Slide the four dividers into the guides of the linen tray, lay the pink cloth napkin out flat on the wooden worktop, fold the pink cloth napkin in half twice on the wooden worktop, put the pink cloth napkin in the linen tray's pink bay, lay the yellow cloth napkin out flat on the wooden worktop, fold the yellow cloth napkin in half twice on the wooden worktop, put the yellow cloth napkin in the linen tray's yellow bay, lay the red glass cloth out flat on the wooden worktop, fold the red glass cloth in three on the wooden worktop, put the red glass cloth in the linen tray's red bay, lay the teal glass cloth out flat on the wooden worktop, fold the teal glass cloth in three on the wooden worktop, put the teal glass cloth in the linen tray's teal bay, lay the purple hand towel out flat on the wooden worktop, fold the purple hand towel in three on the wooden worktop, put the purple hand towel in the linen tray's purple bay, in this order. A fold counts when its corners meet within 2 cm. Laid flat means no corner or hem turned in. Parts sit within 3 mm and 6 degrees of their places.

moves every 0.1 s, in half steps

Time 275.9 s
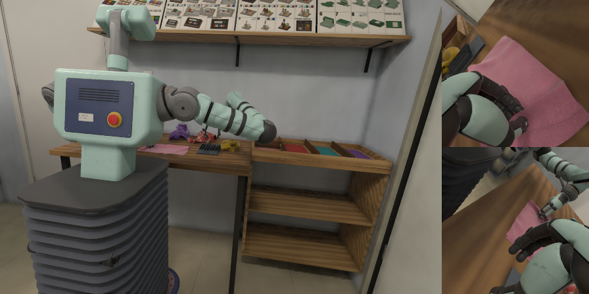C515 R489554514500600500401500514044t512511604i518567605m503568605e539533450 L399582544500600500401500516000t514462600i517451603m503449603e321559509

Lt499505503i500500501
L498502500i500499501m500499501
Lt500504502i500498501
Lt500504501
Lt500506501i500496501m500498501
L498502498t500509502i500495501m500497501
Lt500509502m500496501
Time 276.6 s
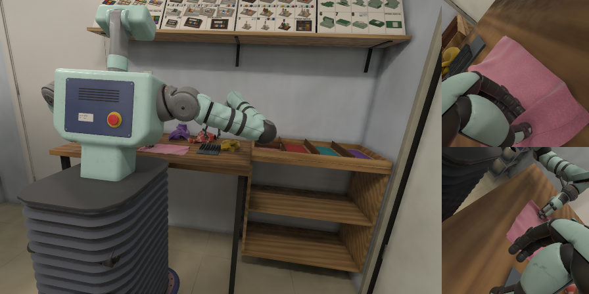C515 R489554514500600500401500514044t512511604i518567605m503568605e539533450 L399581544501600500401500516008t513469603i517449604m503448604e321559510

L498500498t499506502i501497502m500499502
Lt500503501i501497501m500499501
Lt500496499i500501500m500501500
Lt501489497i500505498m500503499
Lt501492498i500504499
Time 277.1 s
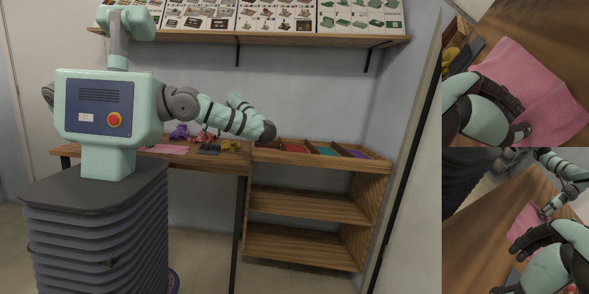C515 R489554514500600500401500514044t512511604i518567605m503568605e539533450 L399581544500600500401500516006t513468603i518450604m503449605e321559510

Lt500496499
Lt500501501i500499501m500500501
Lt499503501
Li500498501
Lt500500501i499500500
Lt501494498i500503499m500502499
Lt501489496i500507498m500504499
L498500500t501489496m500504499
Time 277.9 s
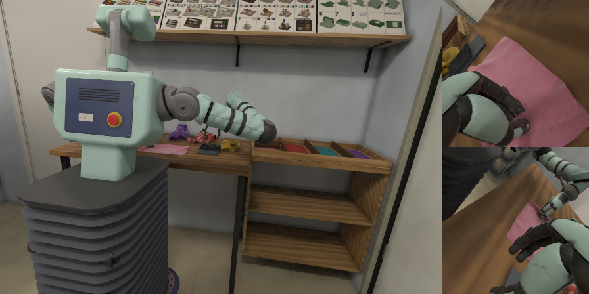C515 R489554514500600500401500514044t512511604i518567605m503568605e539533450 L399581544500600500401500516000t513464603i518453604m503452604e321559510

hold
Lt501490496i499507497m500503499
Lt501490496i499508497
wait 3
Lt501493497i500506498m500501500
Lt500502500i500501500m500497501
Lt500509502i500496501m500495501
Lt499510502i500495501m500494501
Lt499510502i500494501
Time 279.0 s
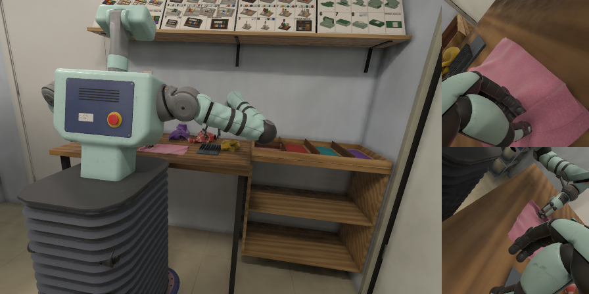C515 R489554514500600500401500514044t512511604i518567605m503568605e539533450 L399581544500600500401500516003t513467603i518452604m503451604e321559510

L498500498t500509501i500495501m500496501
Lt500508501i500496501
Lt500508501i500496501m501497501
Lt500509501i500494501m501495501
L498500498i500493500m501495500
